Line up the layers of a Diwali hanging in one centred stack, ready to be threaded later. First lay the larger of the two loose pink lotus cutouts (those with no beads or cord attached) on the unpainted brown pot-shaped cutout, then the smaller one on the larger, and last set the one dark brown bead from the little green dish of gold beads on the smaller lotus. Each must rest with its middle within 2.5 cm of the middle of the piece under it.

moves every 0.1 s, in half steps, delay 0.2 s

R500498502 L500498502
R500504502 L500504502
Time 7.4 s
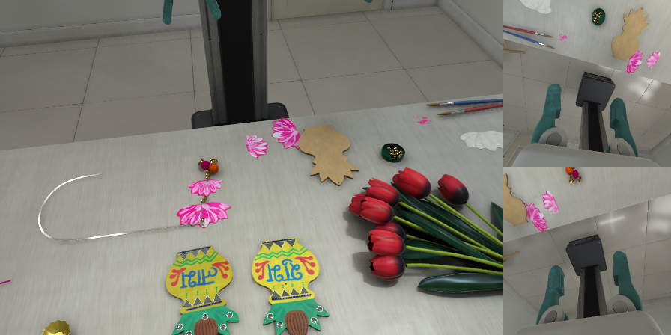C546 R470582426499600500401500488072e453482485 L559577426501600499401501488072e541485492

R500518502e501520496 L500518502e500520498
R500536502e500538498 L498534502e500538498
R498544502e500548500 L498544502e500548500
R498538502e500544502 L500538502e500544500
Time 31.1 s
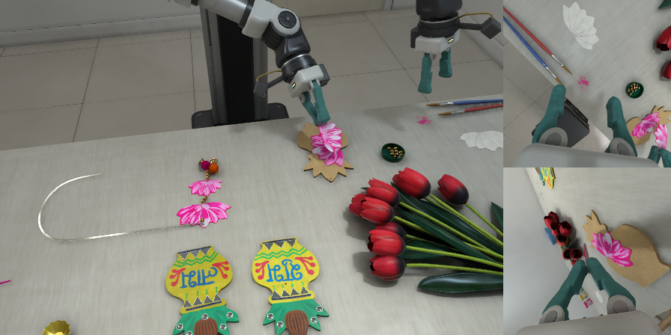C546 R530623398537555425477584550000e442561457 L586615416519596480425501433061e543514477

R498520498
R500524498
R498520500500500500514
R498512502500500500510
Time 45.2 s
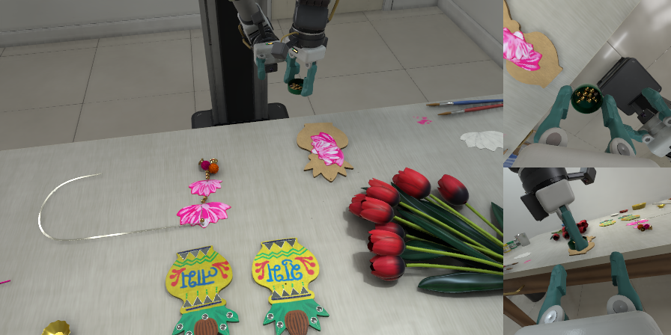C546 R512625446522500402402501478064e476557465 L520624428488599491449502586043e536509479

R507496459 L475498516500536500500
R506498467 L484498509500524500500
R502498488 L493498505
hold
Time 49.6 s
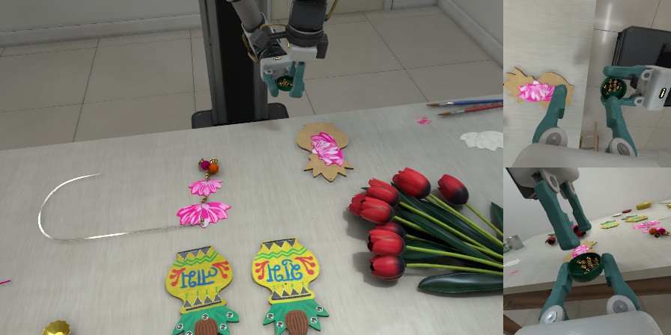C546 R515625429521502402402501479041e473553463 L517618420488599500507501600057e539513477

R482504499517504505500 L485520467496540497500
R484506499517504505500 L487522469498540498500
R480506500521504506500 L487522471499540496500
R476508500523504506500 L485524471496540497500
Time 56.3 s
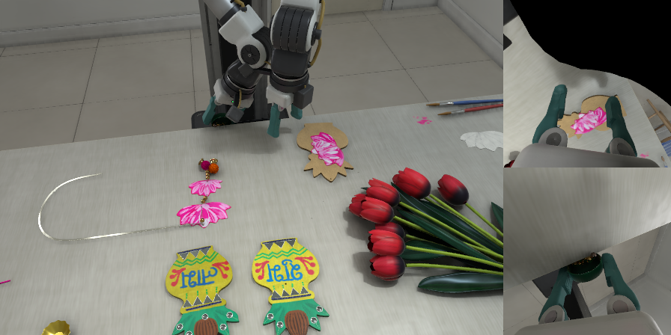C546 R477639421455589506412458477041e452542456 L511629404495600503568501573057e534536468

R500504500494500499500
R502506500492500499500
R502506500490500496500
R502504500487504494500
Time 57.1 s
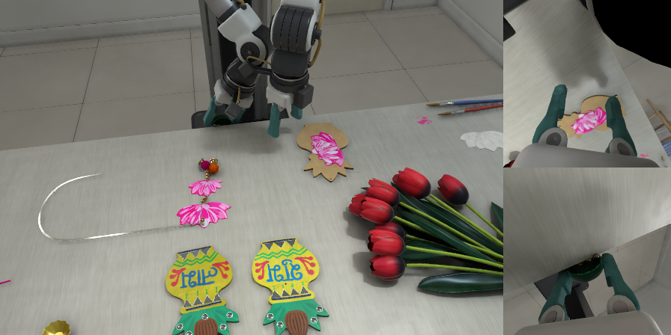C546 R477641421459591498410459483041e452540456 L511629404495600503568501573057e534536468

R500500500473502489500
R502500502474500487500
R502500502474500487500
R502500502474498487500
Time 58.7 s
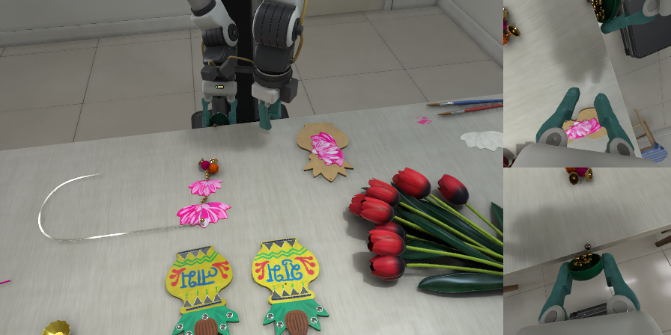C546 R477643421497572431400492496041e448534457 L503628406494600502551501586022e529533469

R500496500465492490500 L457492515500466500500
R500494500463494491500 L456494517500466500500
R500494500465494492500 L456498517500466500500
R500496500478496496500 L448504517500466502500
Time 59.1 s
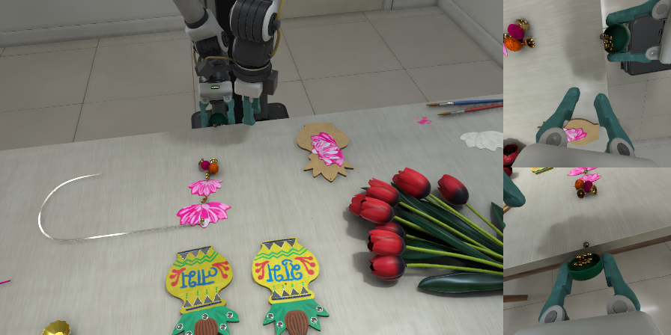C546 R477643420508554416400499490041e446542456 L494627409494600501528501596022e524531470

R500498500490498498500 L442512518500464500500
L440516520500464500500
L444518521500468500500
L463512514500480502500
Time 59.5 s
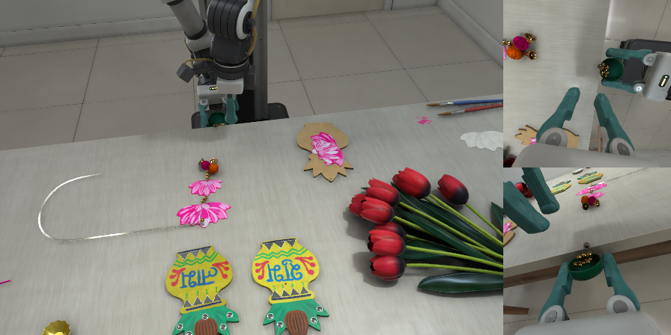C546 R477643420512539409401501488041e448548456 L484628412494600499503501600022e517530471

hold
hold
hold
L502498502
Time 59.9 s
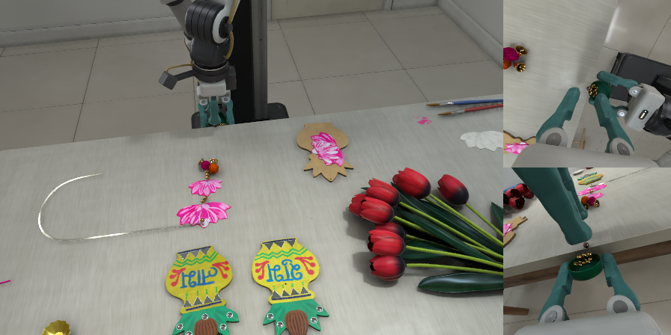C546 R477643420512539409401501488041e448548456 L476631415494600498488501599022e511533472

L502500502
L502508502
L502518502
L501522504
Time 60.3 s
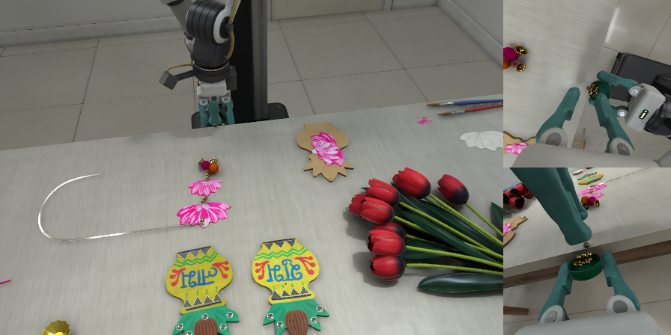C546 R477643420512539409401501488041e448548456 L476631415494600498488501599022e512533472

L501522506
L501518504
L500514502498500500494
L500506498
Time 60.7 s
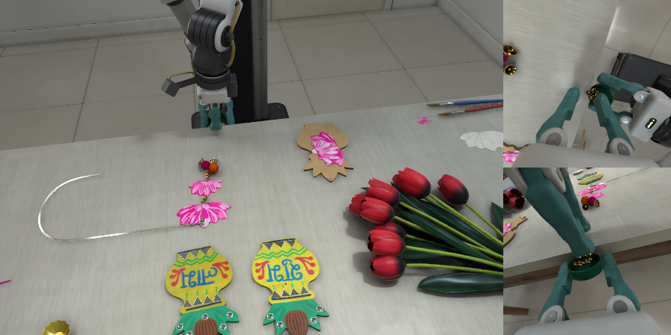C546 R477643420512539409401501488041e448548456 L476636415494600498488501599022e511536471

L501502494500500500500
L504498490500500500504
L503498492
L501496492
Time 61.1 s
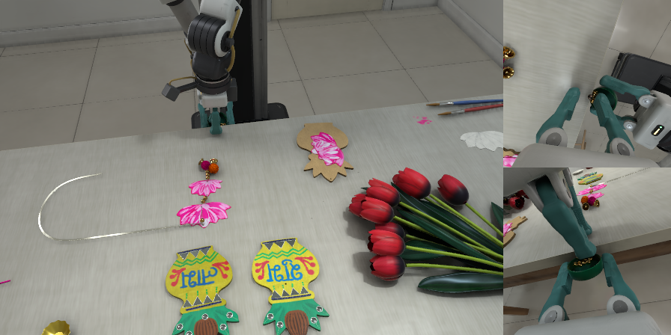C546 R477643420512539409401501488041e448548456 L476637414494600498489501599017e511538471

L501498492
L501498492
L503500492
hold
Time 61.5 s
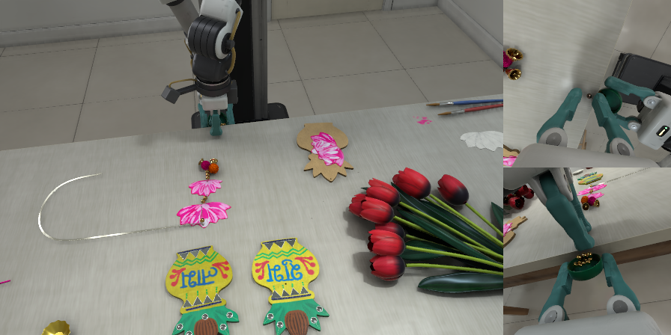C546 R477643420512539409401501488041e448548456 L477637412494600498488501599016e511540471

hold
hold
hold
hold
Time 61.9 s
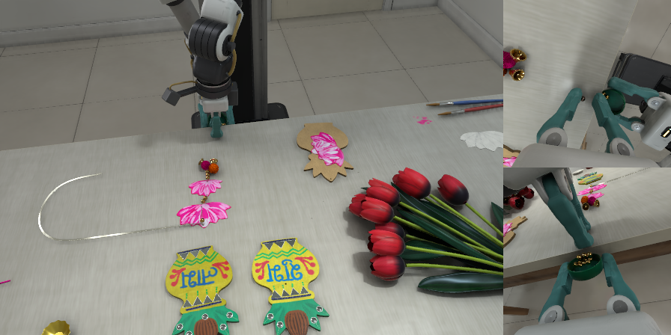C546 R477643420512539409401501488041e448548456 L477637411494600498488501599016e511541470

L504498499
L507498495
L507502495
L504506499
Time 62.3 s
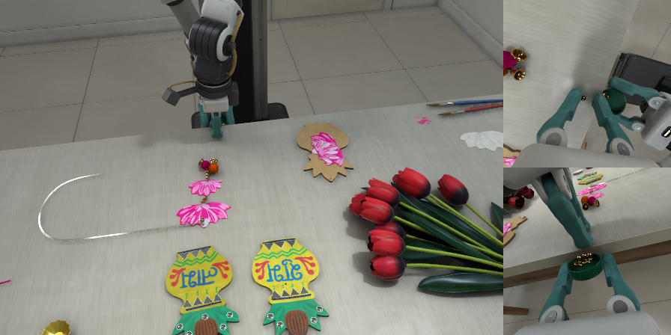C546 R477643420512539409401501488041e448548456 L477637411494600498489502599016e511541470

hold
hold
L502504502
L502504502500500500492
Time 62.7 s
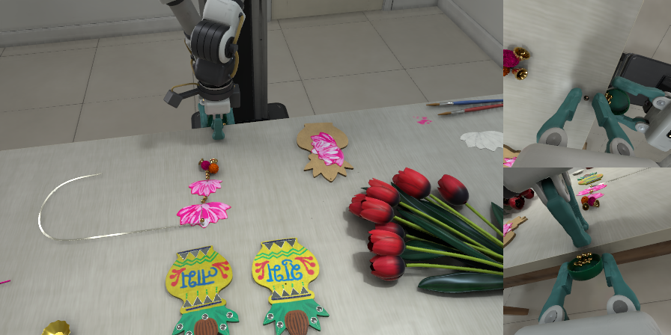C546 R477643420512539409401501488041e448548456 L478638410494600498488501599016e511543470

hold
hold
hold
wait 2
L500502502500500500497
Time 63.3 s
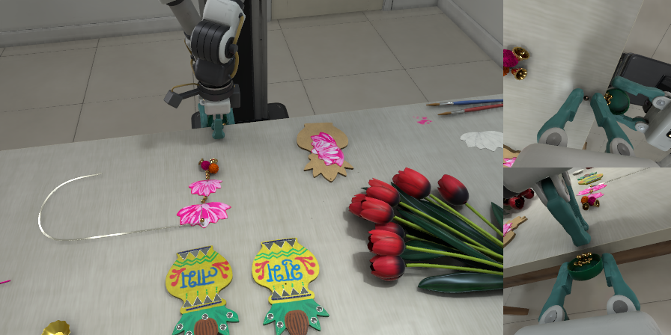C546 R477643420512539409401501488041e448548456 L478638410494600498488501599008e511543470

hold
hold
R500498500490500498500 L502492502
R500496500482500497500 L504480503
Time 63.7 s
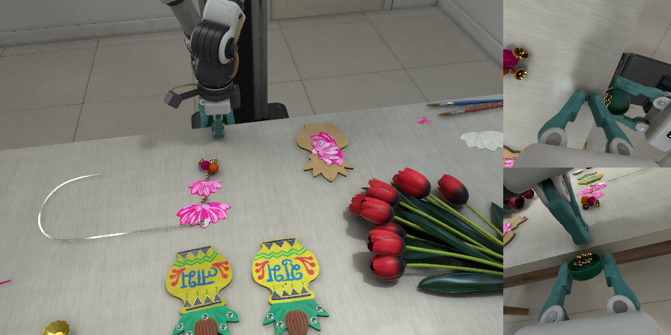C546 R477643420512539409401501488041e448548456 L478638410494600498488501599005e511543470

R500494498476500498500 L513466498
R500492498476500498500 L523460496500498500500
R502492500476500498500 L543464489500488502500
R502494500476500496500 L560472484500476502507
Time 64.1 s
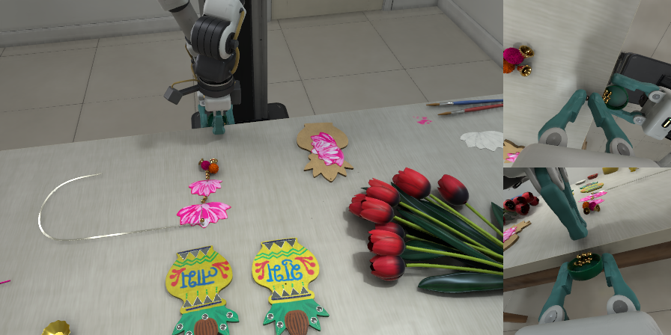C546 R477642420512530405401501487041e449552456 L479635410494600498488501599004e512540470

R502496500474500496500 L572484480498466502500
R500494500474500497500 L575492479498464502500
R500494500476500498500 L577496479500462502500
R502494500476500498500 L579494479500462502500
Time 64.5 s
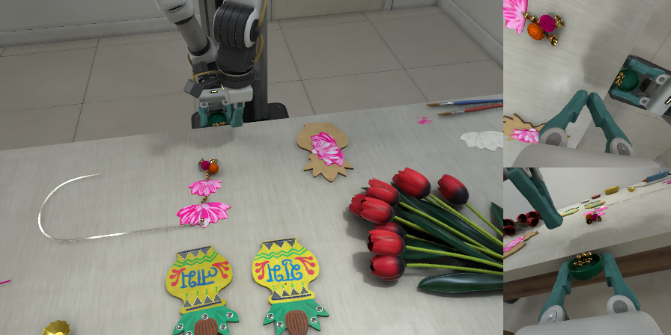C546 R477641419513513402401502487041e451560457 L490629407493600496474502596000e518533470

R502494500476500496500 L581496480498462502500
R500494500476500496500 L581498476497462504500
R500494500476500498500 L581502476497462504500
R502492502478500498500 L579502475500462502500
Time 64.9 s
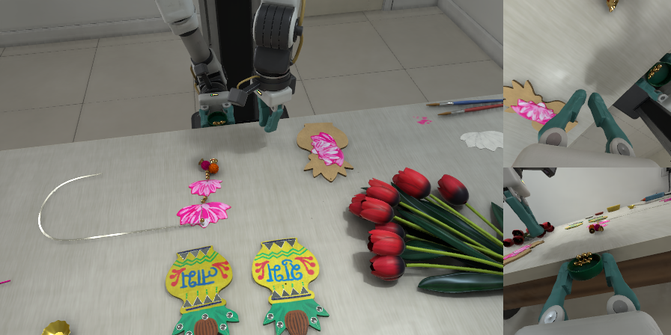C546 R477640419513496401401501487041e453567459 L506629402493600494449502586004e525532469

R513482508486500498500 L575502477500464502500
R524472512496498499500 L569502478498468502500
R530464515502498500500 L562508480498474502500
R528466515 L551512485498480502500
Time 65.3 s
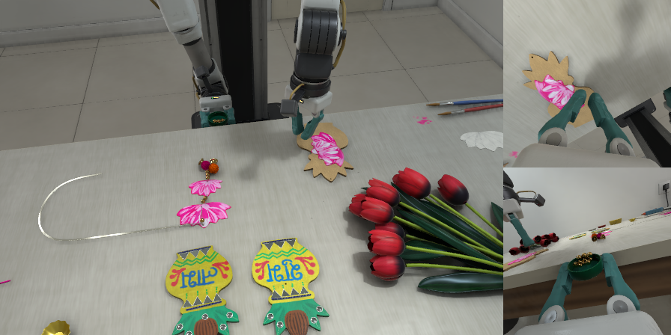C546 R478639419513482403401501487041e454572461 L522629396493599491428501569004e532536468

R519478509502500500500 L530510491498488500500
R508490503 L511502498
hold
hold
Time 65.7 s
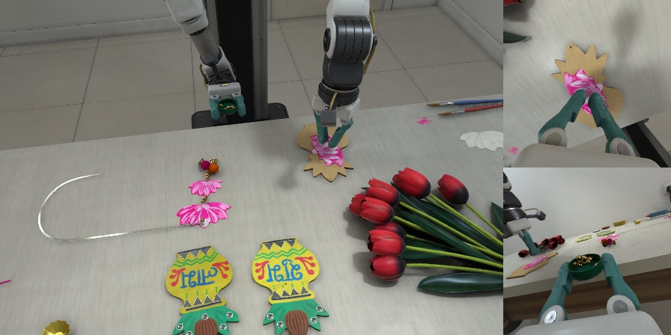C546 R483633422513483402401501486041e457566460 L533632393494599489418501558004e536541467

hold
hold
hold
L474474520502516498518
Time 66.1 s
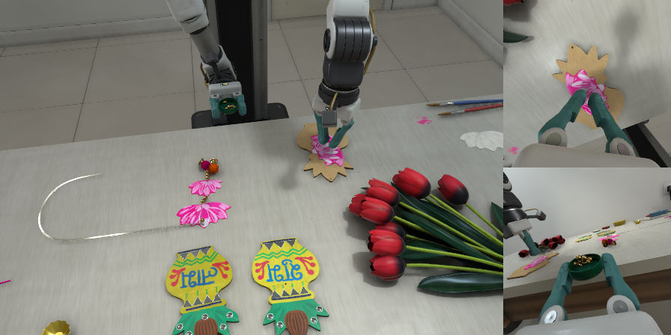C546 R484633422514483402401501486041e457566460 L533631393494599489418502558004e536541467

L448450540502532498500
L431446547500540498500
L427458544502540498500
L430474541503540496500
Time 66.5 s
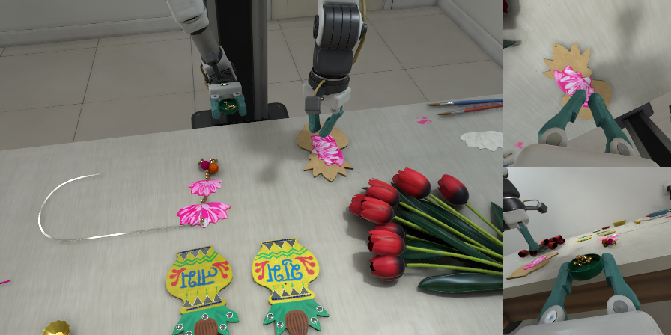C546 R484633422513483402401501486041e457566460 L527626397493599490427502568004e535534468

L430484539503538496500
L433488537502538498500
L433486537502540498500
L433488537502540498500
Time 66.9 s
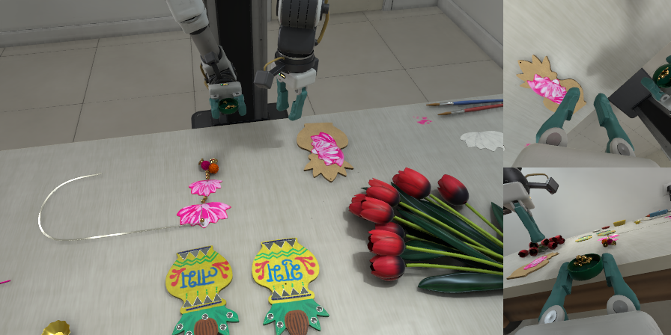C546 R483633422513483402401501486041e457566460 L512621405494600493448503586022e530523471

L433492537503538496500
L432492539503538496500
L437490536502536498500
L459492523502524500500
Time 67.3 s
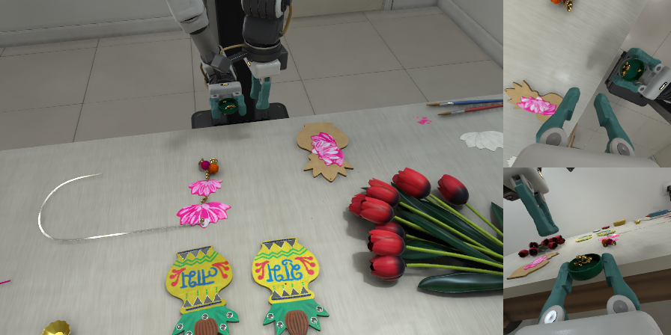C546 R483633422513483402401501486041e457566460 L498619412494600496474502597022e525520473

L484496509
hold
L502500502500500500500
L500498502
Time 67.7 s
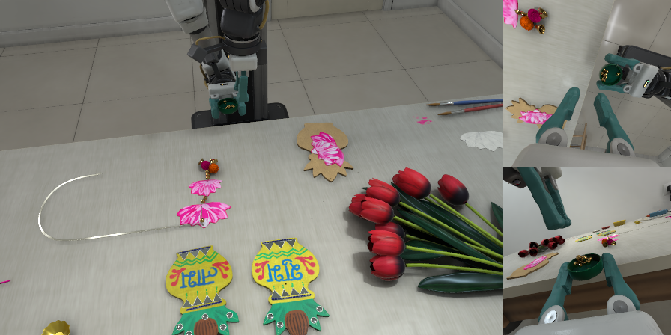C546 R483633422514483402401501486041e457566460 L491618416494600498488501599022e522519474

R504494503500498500500 L496498513499502506539
R511488506500496500500 L488500534499508518500
R517484507502494500500 L483500552497512528500
R519484509502492500500 L481500562496514532500
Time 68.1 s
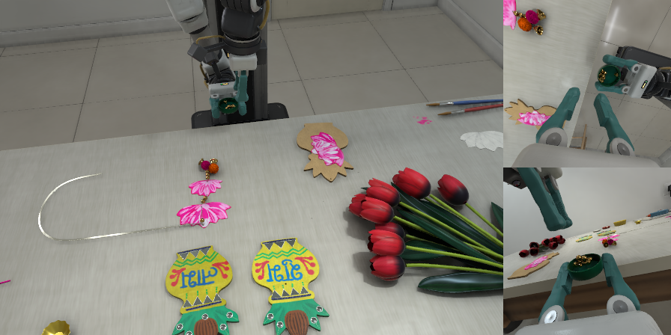C546 R484632422514484402401501485041e457566459 L490618417491600498489501599022e522518474

R517482507502492500500 L485498550497510526500
R515482509502492500500 L492496525500506514500
R511486506 L499498508
hold
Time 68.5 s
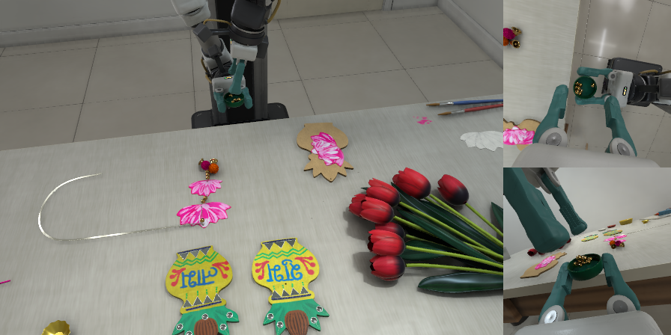C546 R487629423519485403402501480041e458562459 L487618427473596497497502600061e531513476

R502498502
L500498502
hold
L500500502500500500495
L502510500
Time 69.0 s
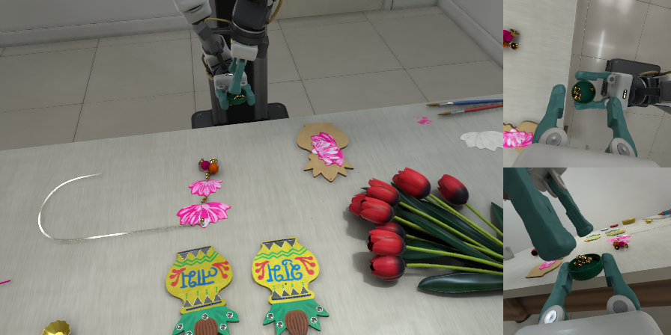C546 R489628424521486403402501479041e458560459 L487618428472596498498502600061e532513476

L502522500
L502528500
L502528500
L500528500
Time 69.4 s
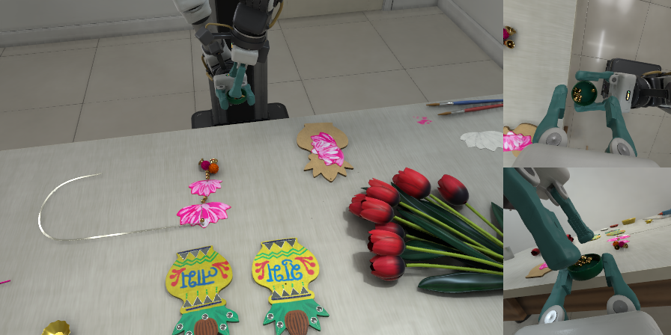C546 R488628424521486403402501479041e458560459 L487622427472596498498501600056e532515475

L500526500
L500516500
hold
L500498500
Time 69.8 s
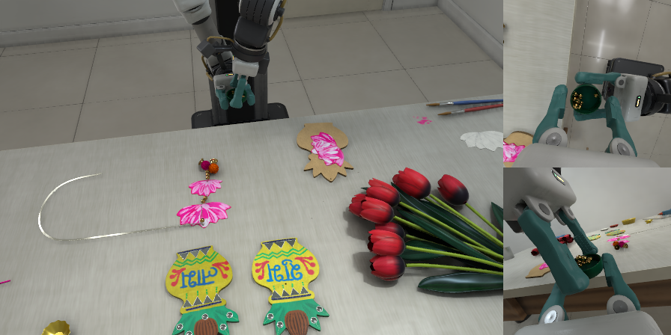C546 R488628424521486403402501479041e458560459 L487627427472596498498501600056e532519473

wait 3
L502498502
L502496502500500500485
hold
hold
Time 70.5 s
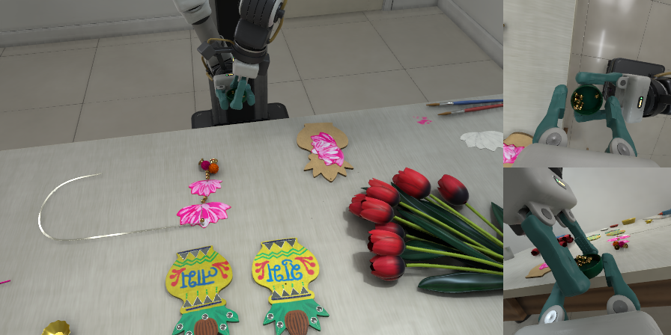C546 R488628424521486403402501479041e458560459 L487628427472596498498501600056e532520473

hold
hold
hold
R500498502500500500524 L500498502500500500497
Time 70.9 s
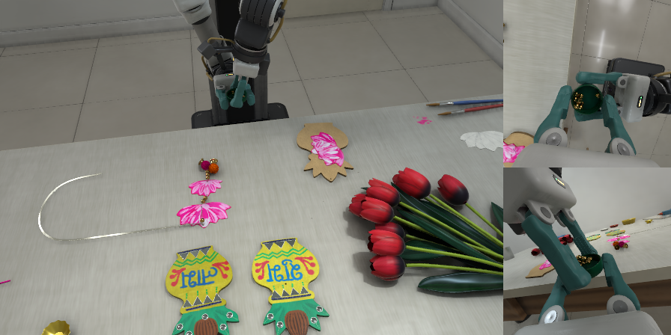C546 R488628424521486403402501479041e458560459 L487627427472596498498501600043e532520473

hold
hold
hold
hold
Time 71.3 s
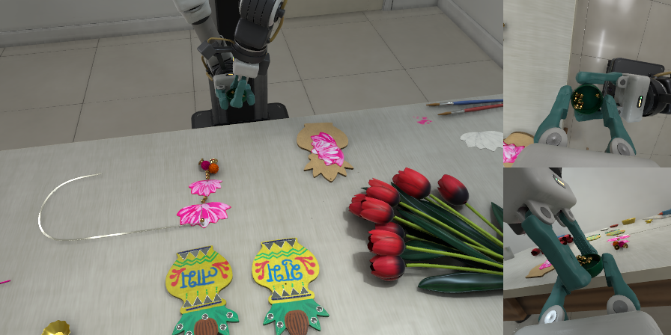C546 R488628424521486403402501479041e458560459 L487627427472596498498501600043e532520473

hold
hold
hold
R498498512
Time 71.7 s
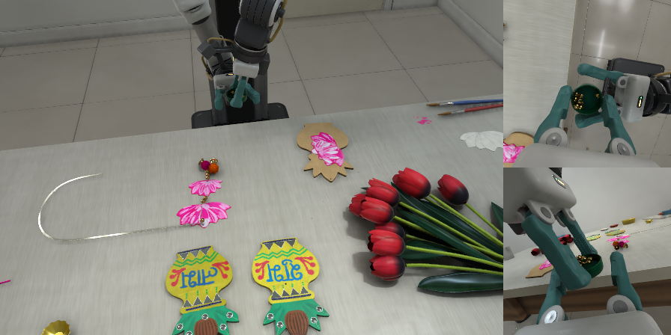C546 R488628424521486403402501479065e458560459 L487627427472596498498501600043e532520473

R493500531e468516496
R489504549500498500500e418538496 L511496498500490500500
R488502555e388558505 L528490489500476500500
R490498543498500500500e411546511 L542488481500464500500
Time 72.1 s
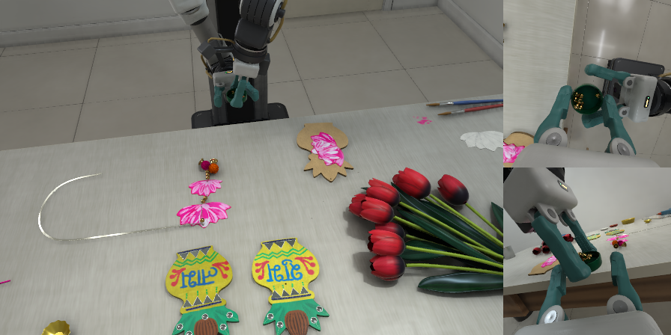C546 R488628428521486403402501479065e456561458 L487627427472596498497501600043e532520473

R496496522e458526509 L544492479500462500500
Re489506502 L544494479500460500500
L542494481500460500500
L540494483498460500500
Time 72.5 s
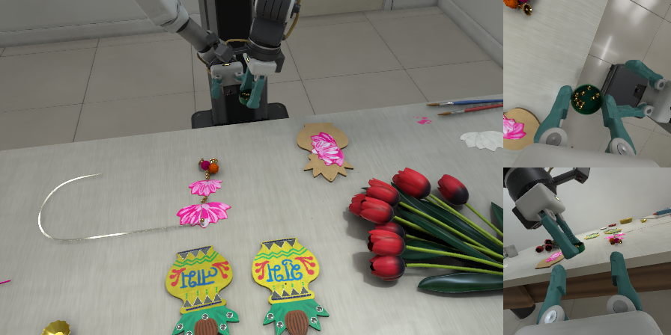C546 R486628434520486403402501479065e440570459 L496626423473596491473501596043e534517474

L537496484498462500500
L537498484500462500500
L538498482500460500500
L538496480500460500500
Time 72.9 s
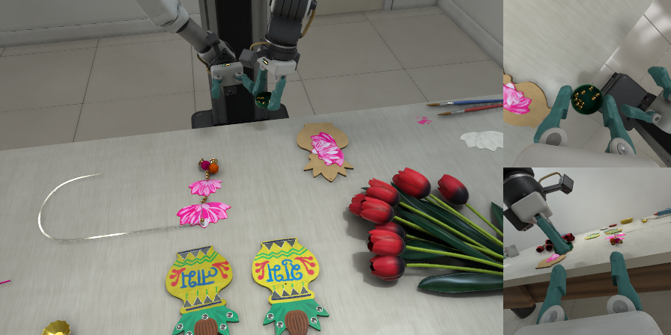C546 R486628434521486403402501479065e440570459 L504625419476596484447502585043e535515475

L540496483500460500500
L540496483498460500500
L537498484498460500500
L537498484500462498500
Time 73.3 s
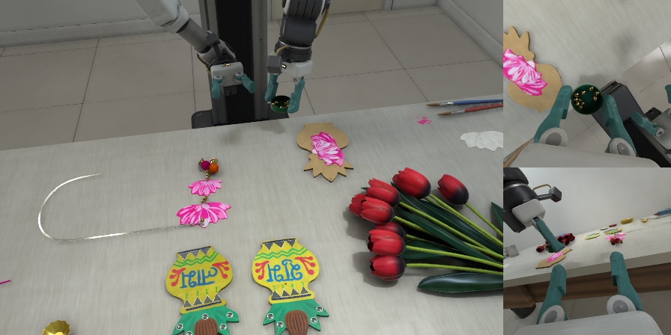C546 R486628434521486403402501479065e440570459 L512625415482596478425501567043e534514475

L539498485500462498500
L540498483500460500500
L540498483500460500500
L540498483500460500500
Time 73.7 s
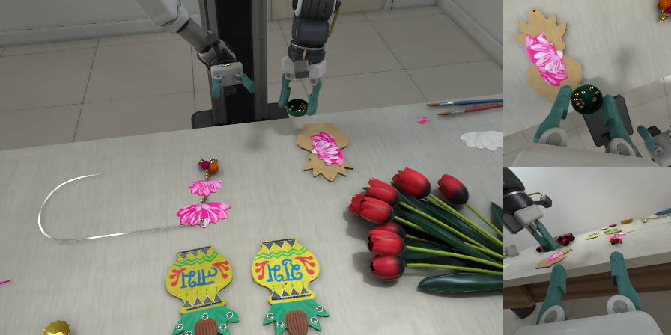C546 R486628434521486403402501479065e440570459 L520625411489596474410502543043e532514475

L538498482498460500500
L537500484498460500500
L537500484500462498500
L537502484500462498500
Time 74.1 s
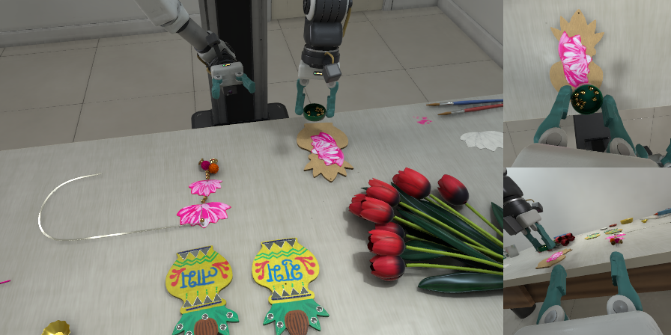C546 R486628434521486403402501479065e440570459 L528625407496596472401501516043e530516475

L538500482498460500500
L539500485498460500500
L539500486500460500500
L537502486500462500500
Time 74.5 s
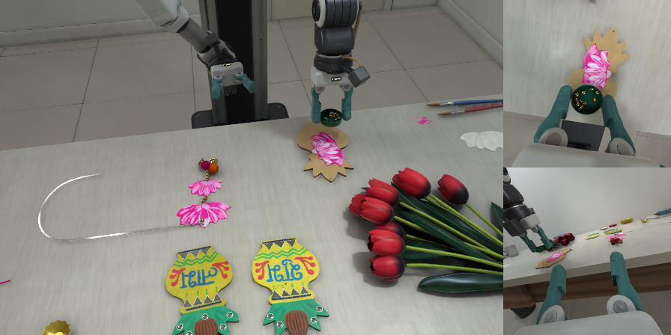C546 R486628434521486403402501479065e440570459 L536626404505596472401501487043e527519473

L537502484500460500500
L537502484500462500500
L537502484498460498500
L537502484498460498500
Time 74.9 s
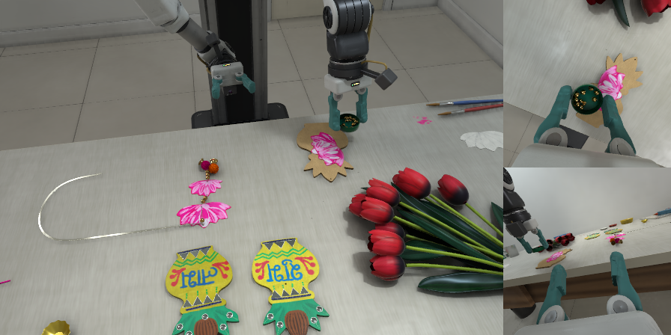C546 R486628434521486403402501479065e440570459 L544626400512596475408501460043e525523472

L539504485500462500500
L539506485500462500500
L537508484498462500500
L535508484498460500500
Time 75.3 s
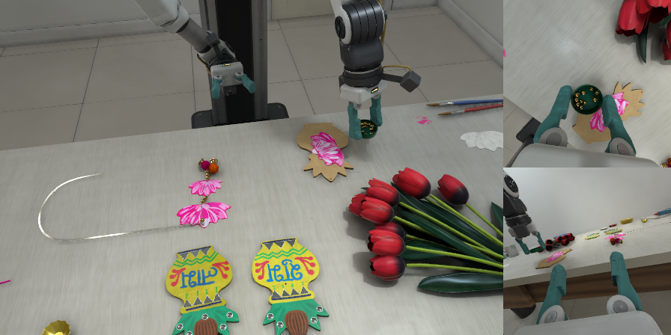C546 R486628434521486403402501479065e440570459 L552627397519596479423501437043e524530470

L537506486498460500500
L537502486500460500500
L539502485500460500500
L530502489498470500500
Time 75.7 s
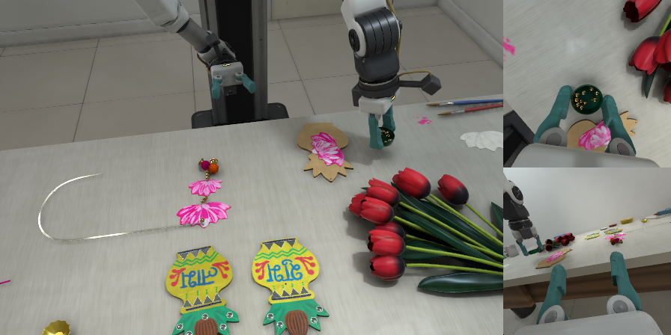C546 R486628434521486403402501479065e440570459 L560629394524596485444501417043e526539468

L513500496498486500500
hold
hold
hold
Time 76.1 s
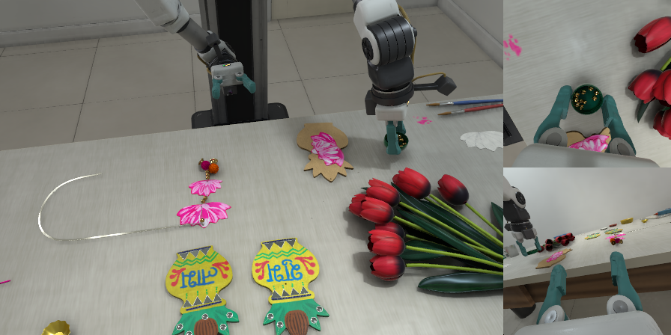C546 R486628434521486403402501479065e440570459 L564630392526596490459501409043e531548467

L500510502
L500522502
L501532504
L501530504
